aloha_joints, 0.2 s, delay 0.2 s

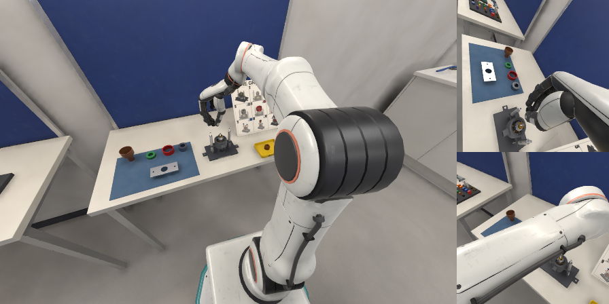R joints 7 2 94 13 76 -87, 596 56 196, 1 0 -100, 66 75 1, 9, tips 21 52 176, 34 83 178, 9 81 177, -14 61 79, -31 59 72. Torso joints 364. Camera 20 136 592, 68 -17 -72, -25 -97 0
[0.127, 0.039, 1.648, 0.218, 1.326, -1.526, 0.07, 0.021, 0.052, 0.176, 0.034, 0.083, 0.178, 0.009, 0.081, 0.177, -0.014, 0.061, 0.079, -0.031, 0.059, 0.072, 0.364]

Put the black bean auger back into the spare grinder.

[0.193, 0.122, 1.635, 0.246, 1.398, -1.751, 0.00, 0.023, 0.070, 0.170, 0.032, 0.073, 0.174, 0.009, 0.073, 0.173, -0.014, 0.062, 0.079, -0.030, 0.059, 0.073, 0.364]
